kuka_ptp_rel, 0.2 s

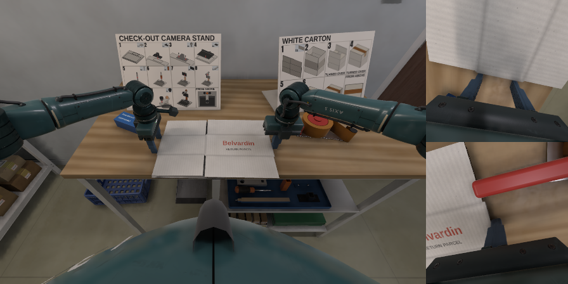R joints 77 38 -93 79 -99 78 -137, 531 -224 865, 0 0 -100, -2 -100 0, 0. L joints 78 34 -94 75 83 -77 -49, 542 210 862, 0 0 -100, -100 2 0, 60. Torso joints 424. Base. Head 0 48. Camera 108 0 1350, 67 0 -74, 0 -100 0

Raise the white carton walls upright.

R: PTP_REL {A1 0.08, A2 -0.30, A3 0.03, A4 0.07, A5 -0.02, A6 0.15, A7 0.36}
R: GRIP(1.0)
L: GRIP(59.9)
